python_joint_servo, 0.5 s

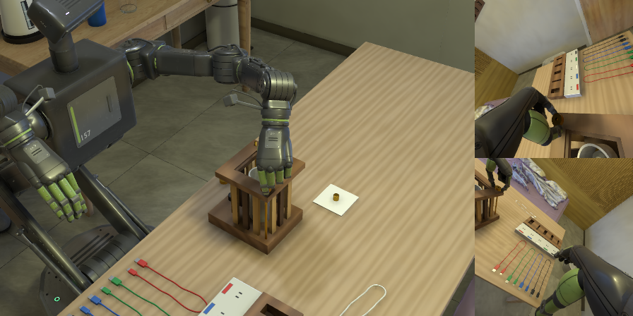R joints 7 116 30 116 -71 78 -142, 369 -326 307, 0 0 -100, 100 0 0, 96, tips 15 -12 123, 21 106 124, 4 106 125, -13 107 122, -28 104 102. L joints 100 12 -73 47 99 -76 -24, 627 25 213, 0 1 -100, -50 86 1, 10, tips 14 -29 124, 15 -64 125, 6 -44 69, -10 -40 61, -21 -40 55. Torso joints 255. Base. Camera 1195 -809 1128, -47 61 -64, 80 59 -3
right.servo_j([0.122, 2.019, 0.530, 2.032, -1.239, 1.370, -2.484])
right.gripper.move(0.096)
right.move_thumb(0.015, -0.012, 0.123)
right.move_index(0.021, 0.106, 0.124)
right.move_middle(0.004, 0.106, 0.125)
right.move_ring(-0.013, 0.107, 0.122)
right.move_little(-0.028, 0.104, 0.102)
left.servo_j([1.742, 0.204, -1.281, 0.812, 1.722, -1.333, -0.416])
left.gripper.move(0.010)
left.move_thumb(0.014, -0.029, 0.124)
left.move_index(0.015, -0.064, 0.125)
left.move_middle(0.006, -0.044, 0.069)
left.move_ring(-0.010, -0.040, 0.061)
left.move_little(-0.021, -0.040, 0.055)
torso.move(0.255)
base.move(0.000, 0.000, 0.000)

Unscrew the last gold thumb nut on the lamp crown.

right.servo_j([0.121, 2.015, 0.528, 2.032, -1.242, 1.368, -2.485])
left.servo_j([1.862, 0.221, -1.534, 1.136, 1.308, -1.350, 0.861])
left.gripper.move(0.000)
left.move_thumb(0.017, -0.045, 0.119)
left.move_index(0.017, -0.050, 0.121)
left.move_middle(0.006, -0.044, 0.063)
left.move_ring(-0.010, -0.041, 0.057)
left.move_little(-0.021, -0.041, 0.053)
